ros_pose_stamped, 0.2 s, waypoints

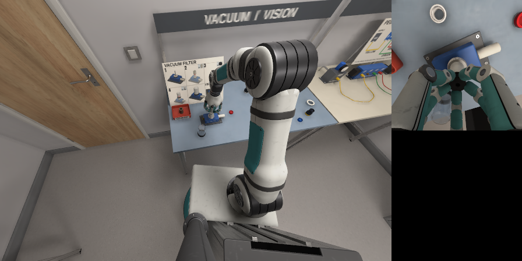R 558 127 109, 0 0 -100, -89 -46 0, 21, tips 0 -18 146, 18 -6 146, 12 16 146, -11 15 146, -16 -5 146. Camera 9 192 785, 50 4 -87, 8 -100 0
pose: {position: {x: 0.5580, y: 0.1266, z: 0.1089}, orientation: {x: 0.855, y: -0.518, z: 0.000, w: 0.001}}
gripper: {position: 0.0212}
thumb: {thumb_x: 0.0000, thumb_y: -0.0176, thumb_z: 0.1459}
index: {index_x: 0.0183, index_y: -0.0059, index_z: 0.1458}
middle: {middle_x: 0.0116, middle_y: 0.0158, middle_z: 0.1461}
ring: {ring_x: -0.0112, ring_y: 0.0148, ring_z: 0.1457}
little: {little_x: -0.0161, little_y: -0.0054, little_z: 0.1461}

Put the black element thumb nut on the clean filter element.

pose: {position: {x: 0.5570, y: 0.1265, z: 0.1079}, orientation: {x: 0.860, y: -0.511, z: -0.001, w: 0.001}}
gripper: {position: 0.0196}
thumb: {thumb_x: 0.0000, thumb_y: -0.0186, thumb_z: 0.1459}
ring: {ring_x: -0.0107, ring_y: 0.0154, ring_z: 0.1458}
little: {little_x: -0.0167, little_y: -0.0049, little_z: 0.1461}
